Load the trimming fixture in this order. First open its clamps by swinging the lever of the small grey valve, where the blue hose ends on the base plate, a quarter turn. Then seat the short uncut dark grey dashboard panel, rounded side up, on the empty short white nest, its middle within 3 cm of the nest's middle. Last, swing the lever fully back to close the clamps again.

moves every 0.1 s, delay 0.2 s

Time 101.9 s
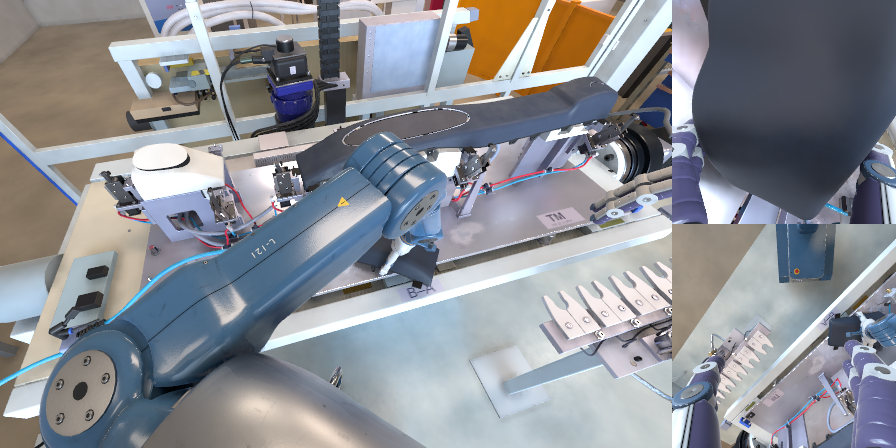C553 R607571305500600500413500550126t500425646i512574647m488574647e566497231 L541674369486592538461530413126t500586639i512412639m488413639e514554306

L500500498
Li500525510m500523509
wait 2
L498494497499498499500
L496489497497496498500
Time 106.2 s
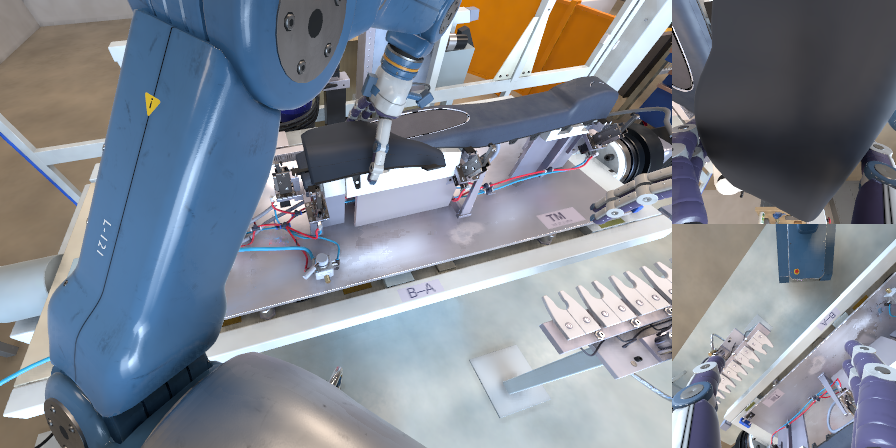C553 R607571305500600499413500550126t500425646i512574647m488574647e566497230 L511580364469595497515502401126t500584640i512414639m488415640e484506294

L448493515506499505500
L447493516506500505500
L447496516506500505500
L447500515506499504500
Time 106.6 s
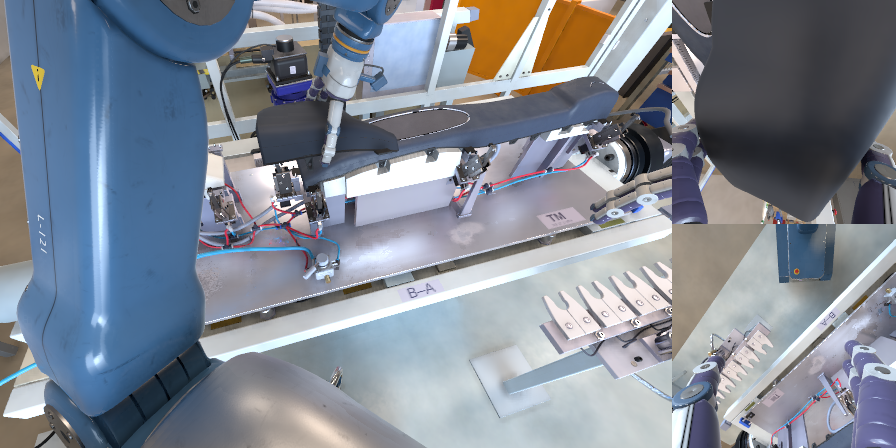C553 R607571305500600499413500550126t500425646i512574647m488574647e566497230 L490575371464593503516509402126t500584640i512414639m488415640e470501294

L446502514506498504500
L446502514506499505500
L445503516506499505500
L446505516505499505500
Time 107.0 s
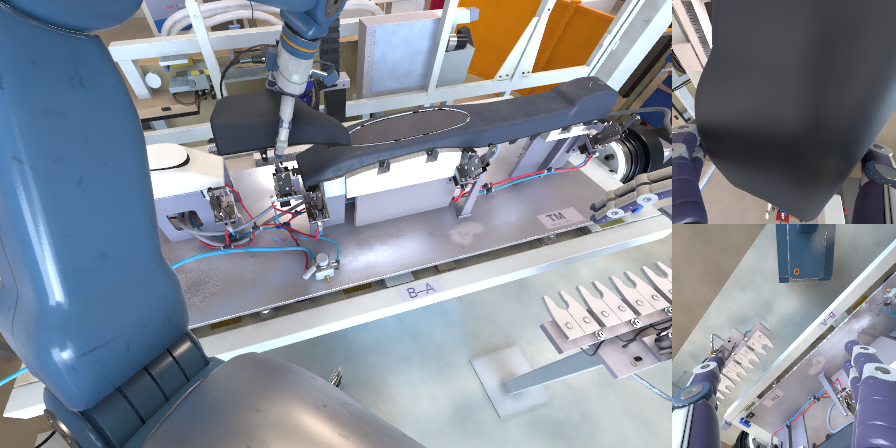C553 R607571305500600500413500550126t500425646i512574647m488574647e566497230 L469575378459591509516517403126t500584640i512414639m488415640e453500298

L446508514505499506500
L445510513505499506500
L444513514505498505500
L442515514505498505500
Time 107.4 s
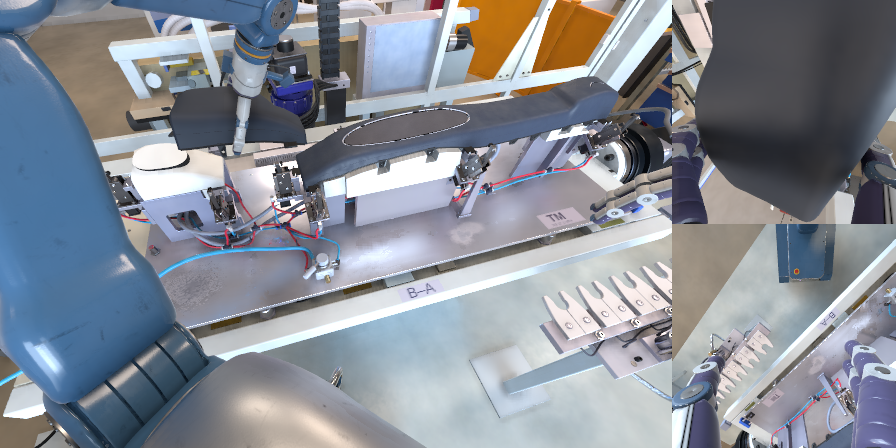C553 R607571305500600500413500550126t500425646i512574647m488574647e566497230 L447578385454587515516525404126t500584640i512414639m488415640e435505301

L442515513505498506500
L444515510504499506500
L446516507504499506500
L447518505505499505500i500525509
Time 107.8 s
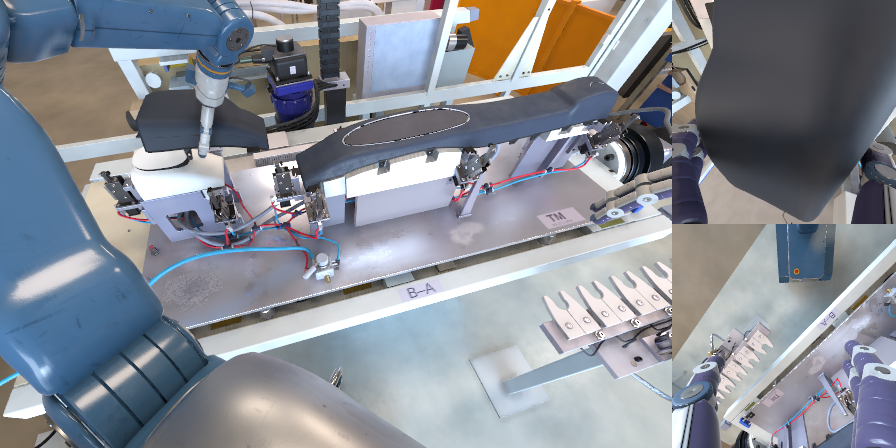C553 R607571305500600499413500550126t500425646i512574647m488574647e566497230 L425584393448583520516532407126t500583640i512414639m488415640e418515305

L448523506505498505500
L450527506505498504500
L456530504504499504500
L464530501504500502500
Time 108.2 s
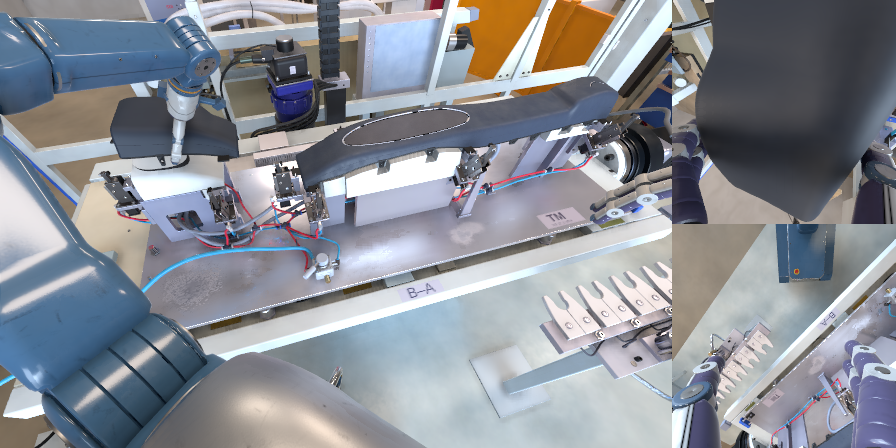C553 R607571305500600500413500550126t500425646i512574647m488574647e566497231 L405593398443578524514539409126t500583640i512414639m488415640e403529307

L473529497504500501500
L479528494504500500500
L486524493503500499500
L490520492503499499500
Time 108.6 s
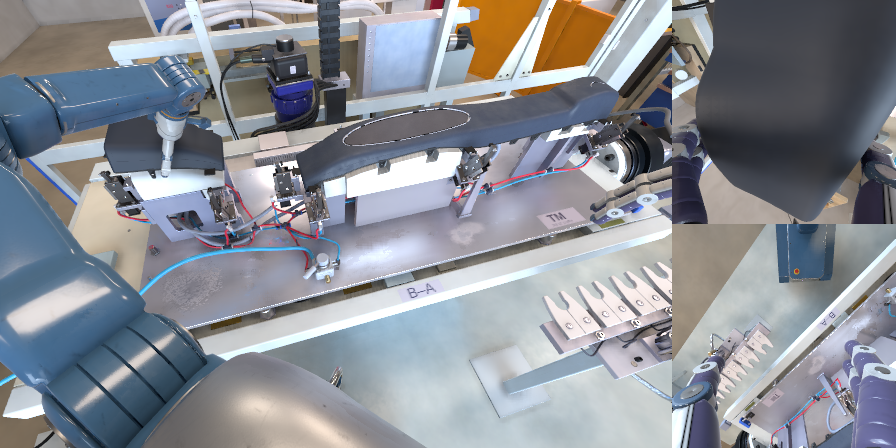C553 R607571305500600499413500550126t500425646i512574647m488574647e566497230 L393604402441576528514544411126t500584640i512415639m488415640e394543307

L492515491502499499500
L493509490501500499500
L493503489
hold
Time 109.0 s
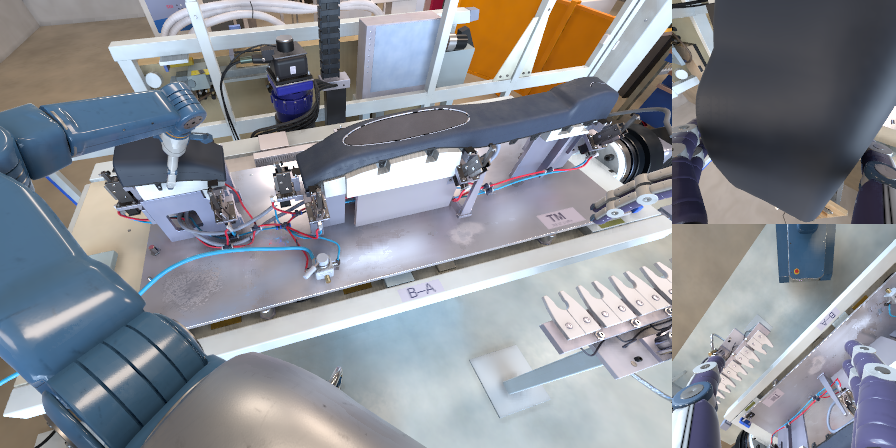C553 R607571305500600500413500550126t500425646i512574647m488574647e566497230 L389616403442575531515548413126t500584640i512415639m488415640e392550307

hold
hold
hold
hold
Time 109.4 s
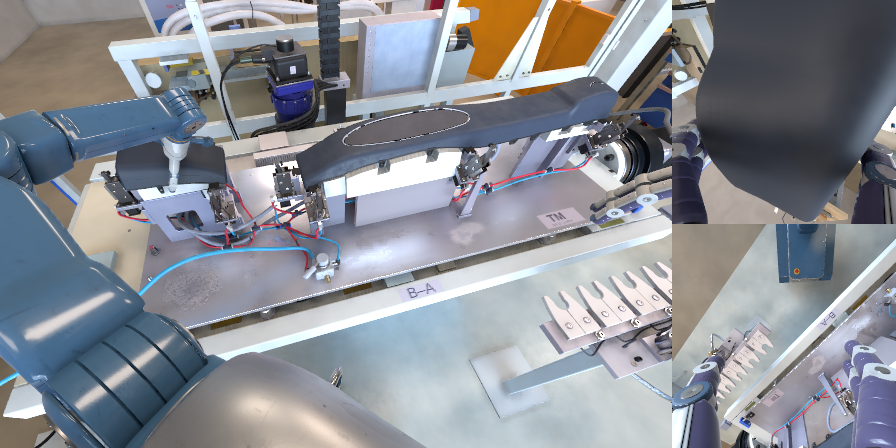C553 R607571305500600500413500550126t500425646i512574647m488574647e566497230 L389618403443575532515548413126t500584640i512415639m488415640e391552307

hold
L493495489
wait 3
L491501491500500498500
L490505491501500497500
L490505490501500497500
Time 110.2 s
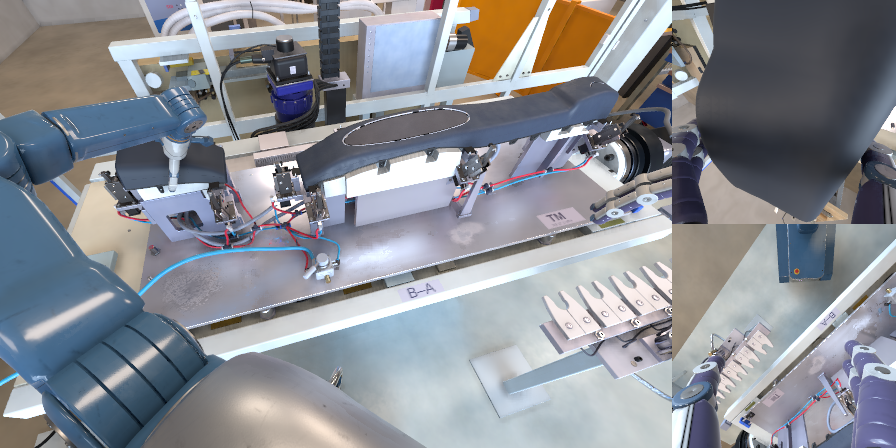C553 R607571305500600499413500550126t500425646i512574647m488574647e566497230 L390618403443575532515548414126t500584640i512415639m488415640e391552307

L490503488501500498500
L491501486500500499500
L493500486500500499500
L494500488t500474509i500526510m500520508
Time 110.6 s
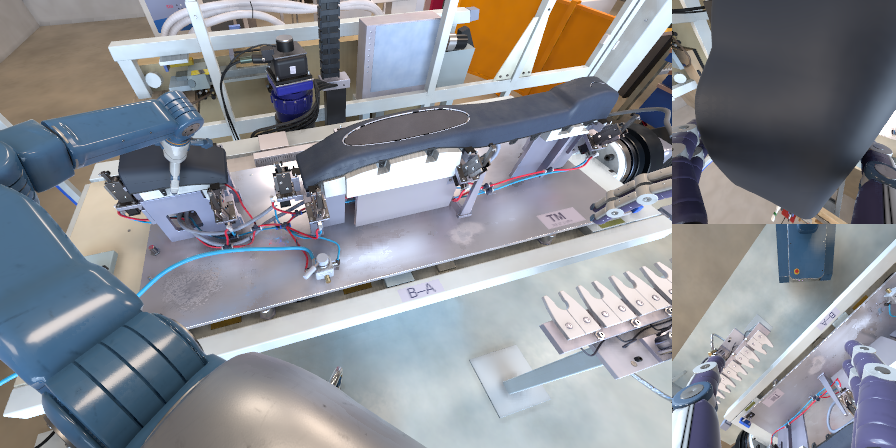C553 R607571305500600499413500550126t500425646i512574647m488574647e566497230 L389621403446577533517549414126t500583640i512414639m488415640e389556306

L493499490500500499500
L490499490
L487499489
L488498487
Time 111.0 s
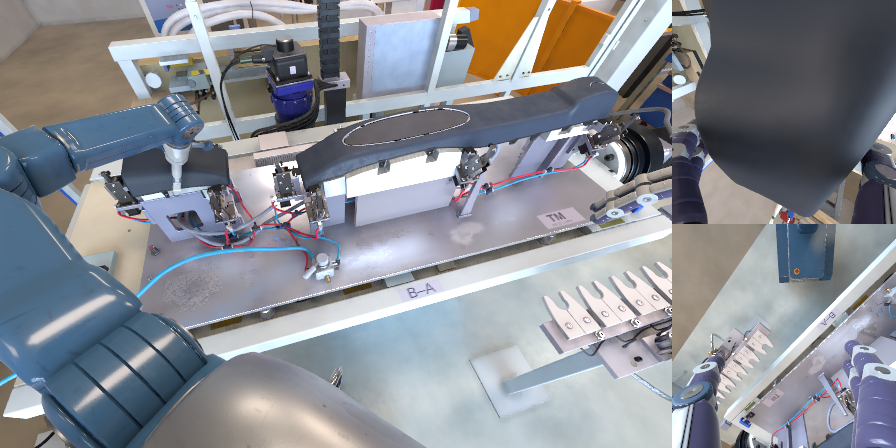C553 R607571305500600499413500550126t500425646i512574647m488574647e566497230 L389623403447578534517549414126t500584640i512415639m488415640e388557306

L489499486499499500500
L489501486
L489501486500499499500
hold
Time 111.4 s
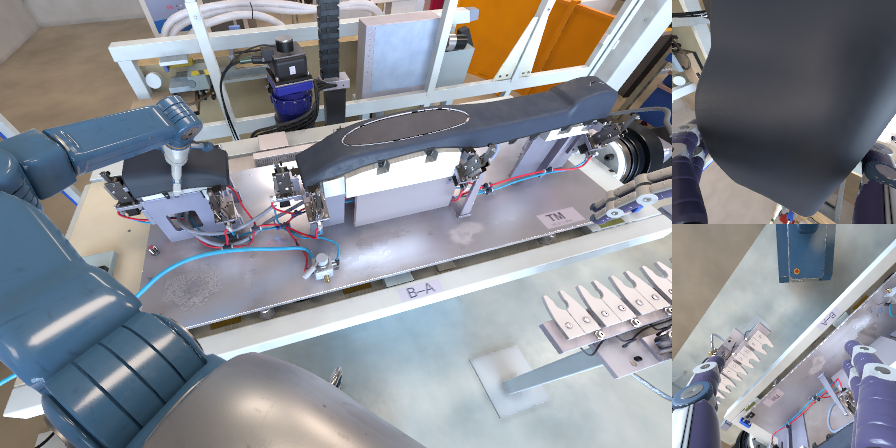C553 R607571305500600500413500550126t500425646i512574647m488574647e565497230 L389624403448578534517549414126t500584640i512415639m488415640e388558306

L489499486
hold
hold
Lt500481507i500520508m500515506
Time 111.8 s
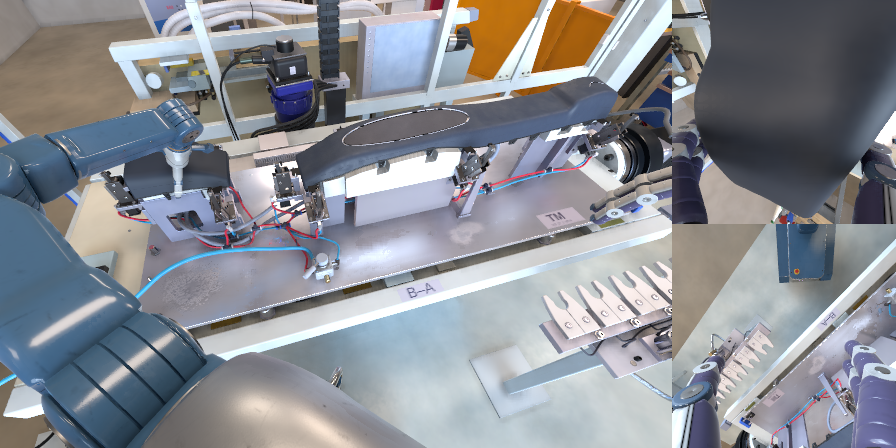C553 R607571305500600500413500550126t500425646i512574647m488574647e565497231 L389624404448578535517550415126t500583640i512414639m488415640e387560306

Lt500494503i500507503m500505502
L490497487t500501499i500499499m500499499
Lt500504497i500497498m500497498
L491496487t500505496i500496497m500496497
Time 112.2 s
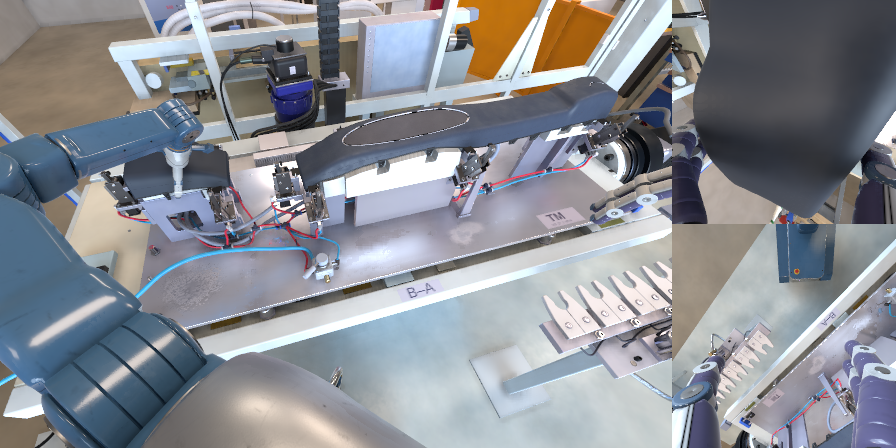C553 R607571305500600500413500550126t500425646i512574647m488574647e565497231 L389625404448578535517549415126t500583640i512413638m488413639e387560306

L492495486t500513490i500489493m500489493
L495492485499499501500i500491494m500491494
L498489485499499502500t500508494i500495496m500494496
L504486485499498503500t500502499i500499500
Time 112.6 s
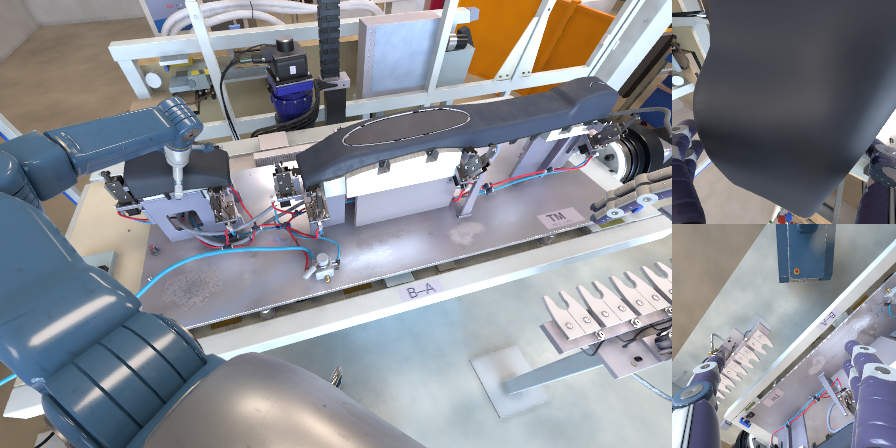C553 R607571305500600500413500550126t500425646i512574647m488574647e566497230 L389624403448579534518549415126t500589635i512408635m488409636e388559306

L509484486499498504500
L512482487499498505500i500499500
L512483488499497505500
L506488490i500501500
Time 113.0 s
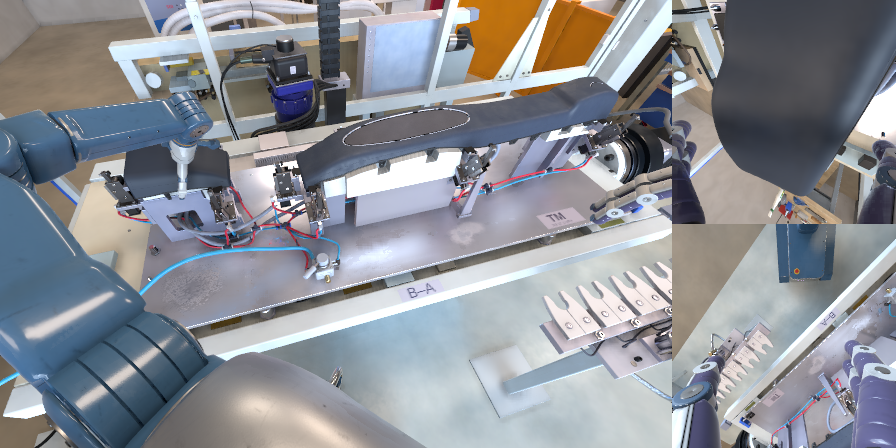C553 R607571305500600500413500550126t500425646i512574647m488574647e566497230 L395619401444576532518549415126t500597630i512403632m488404632e391551308

hold
hold
L491498493499500500500
hold
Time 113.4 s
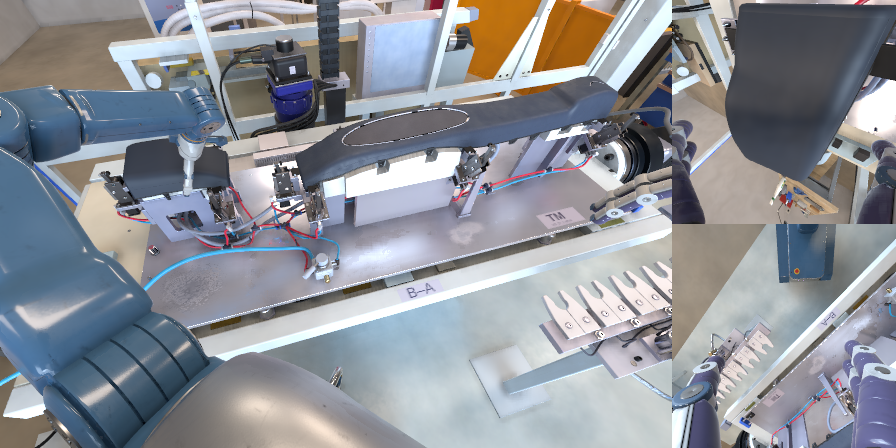C553 R607571305500600500413500550126t500425646i512574647m488574647e565497231 L399616400440574531518550415126t500597630i512404633m488404632e397542310

hold
L497494488496501500500
L500491483493503500500
L504489477489505501500
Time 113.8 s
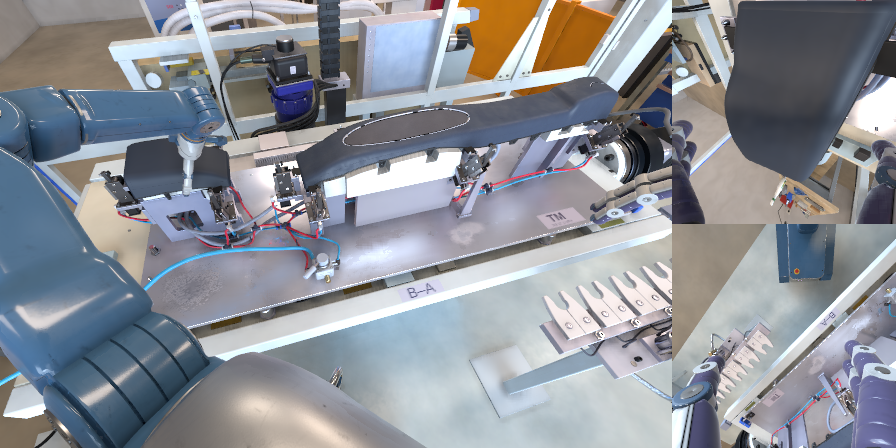C553 R607571305500600500413500550126t500425646i512574647m488574647e566497230 L399616400440574530517549414126t500597630i512404632m488404632e397543310

L508488472486506501500
L517489467484507501500
L524492464483507501500
L530495460482508500500
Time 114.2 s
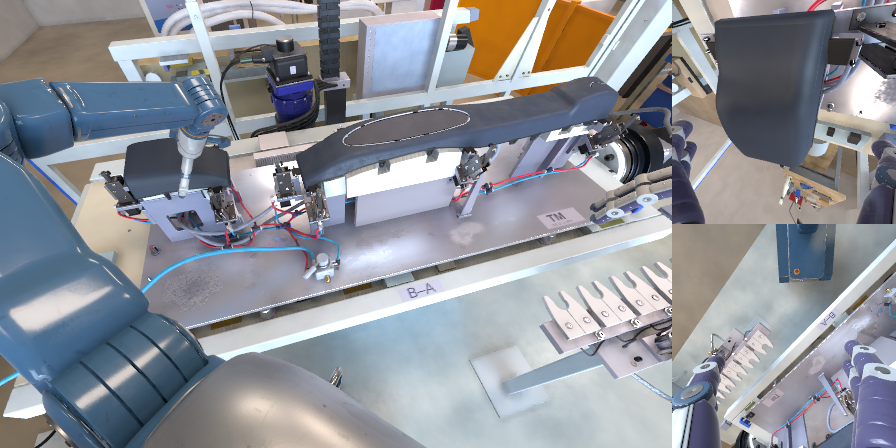C553 R607571305500600499413500550126t500425646i512574647m488574647e566497230 L403612394442578525511537408126t500597630i512404632m488404632e397541309

L533499458482509499500
L534503456482509498500
L533507456483508497500
L533510456484507497500
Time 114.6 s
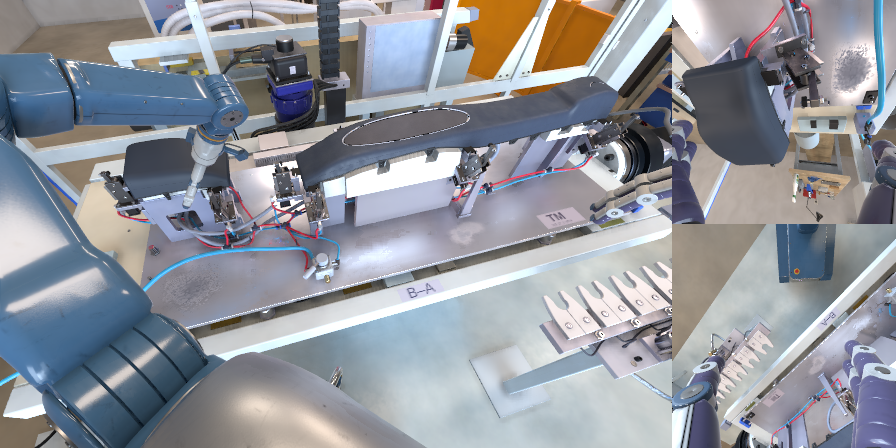C553 R607571305500600499413500550126t500425646i512574647m488574647e566497230 L419611379444582512496512401126t500597630i512404632m488404632e402531308

L533511457485507497500
L534512458485508496500
L534512460485508495500
L533515461486507495500
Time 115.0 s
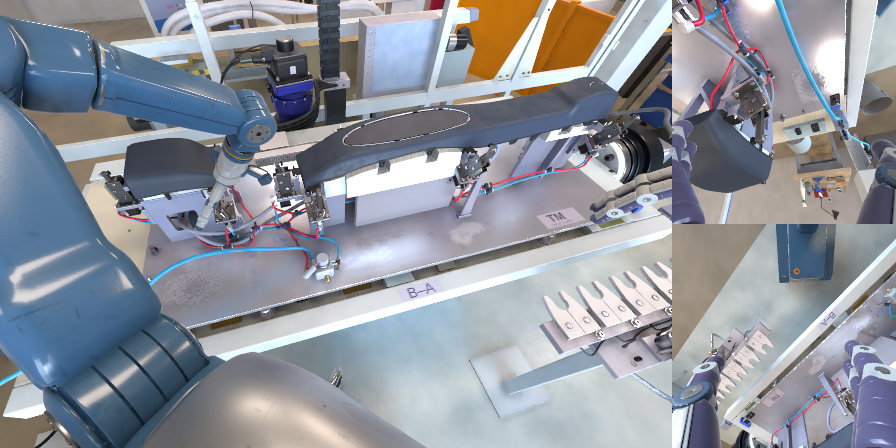C553 R607571305500600500413500550126t500425646i512574647m488574647e566497230 L435615362448585501484491402126t500597630i512404632m488404632e414521309

L534519460487507495500
L534521461487507495500
L535522461487506495500
L534522462488506494500
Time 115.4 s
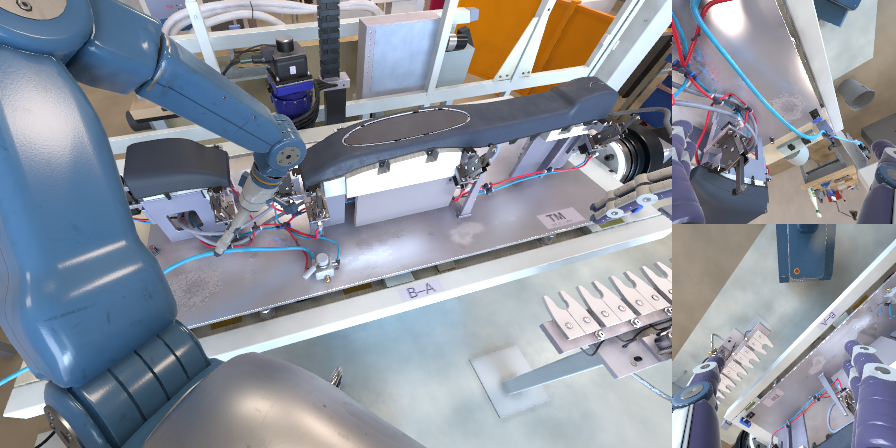C553 R607571305500600500413500550126t500425646i512574647m488574647e566497231 L451622346452587490472474408126t500597630i512404632m488404632e434512310

L534523462488507494500
L531524464489507494500
L530526465489506494500
L525528469491505493500
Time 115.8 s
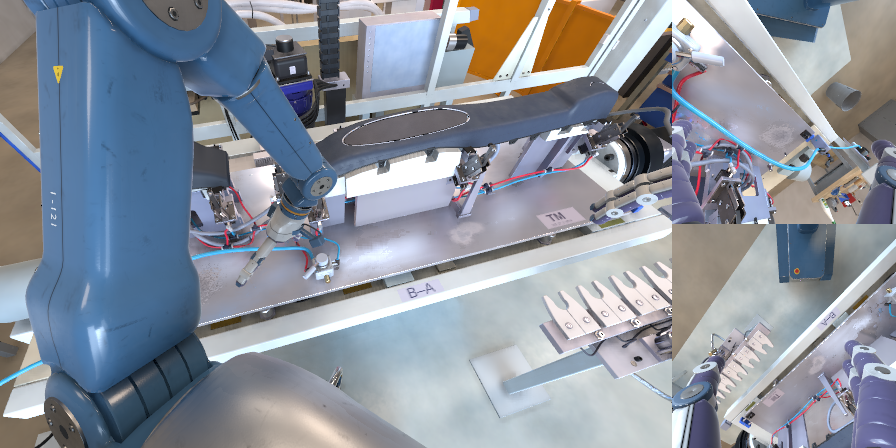C553 R607571305500600500413500550126t500425646i512574647m488574647e566497230 L465632331455587480461460417126t500597630i512404632m488404632e461508308

L521531473492505494500
L513531481494503495500
L507531488496502497500
L499530497
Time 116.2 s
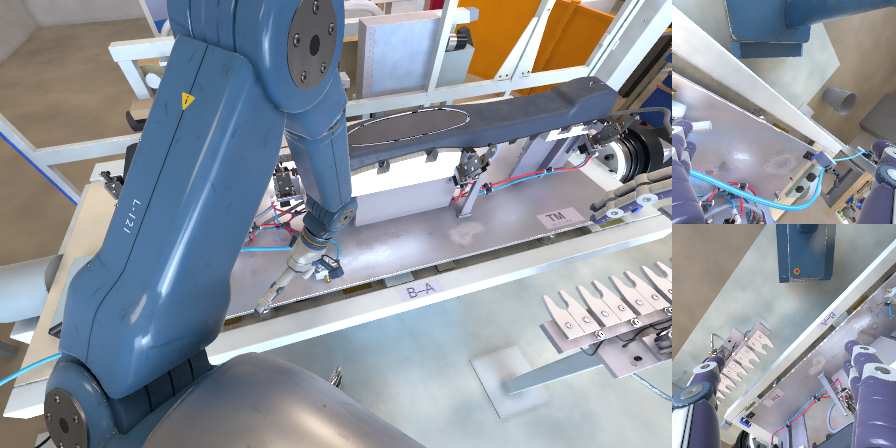C553 R607571305500600500413500550126t500425646i512574647m488574647e566497231 L475644319458586472452453426126t500597630i512404632m488404632e484514305

L493527503
L489518506502499499500
L485510507504498500500
L482507509507497502500
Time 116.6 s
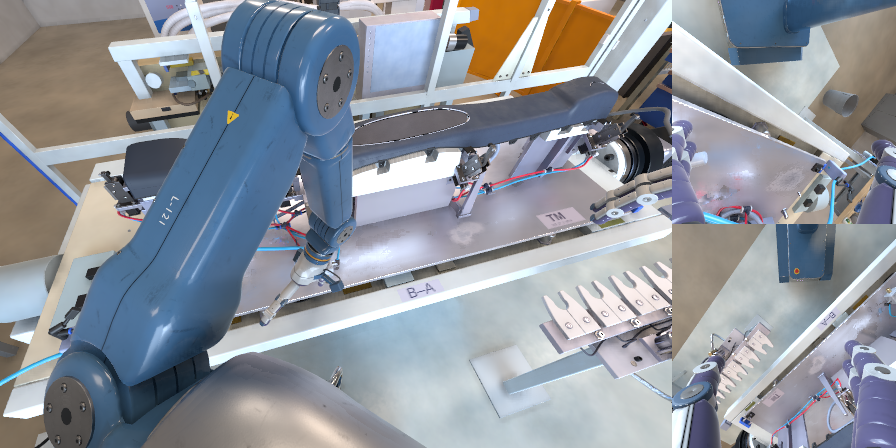C553 R607571305500600500413500550126t500425646i512574647m488574647e566497230 L475655319459586470450452428126t500597630i512404632m488404632e488524312

L481506513509495504500
L483507522511494505500
L486506529512493505500
L490505530511494505500
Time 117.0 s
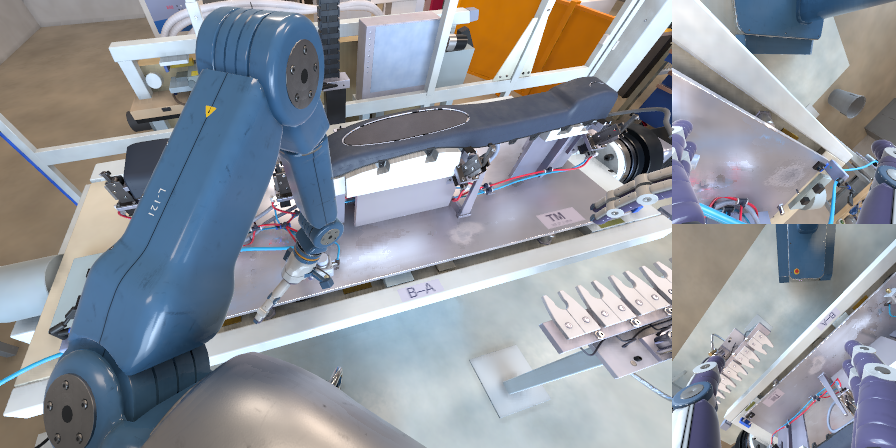C553 R607571305500600500413500550126t500425646i512574647m488574647e566497231 L468659324459588477456458421126t500597630i512404632m488404632e480527319

L494503528510495504500
L496501521507497503500
L497498514505498502500m500497498
L498498507
